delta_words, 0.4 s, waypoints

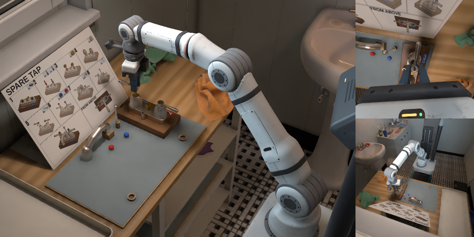R -129 1072 1339, -1 100 0, 27 0 96, 20. Base. Camera 1215, 1 67 74, 100 -1 0

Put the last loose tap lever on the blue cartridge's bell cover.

R left 1 down 8 near 2 tipaway 0 close 11
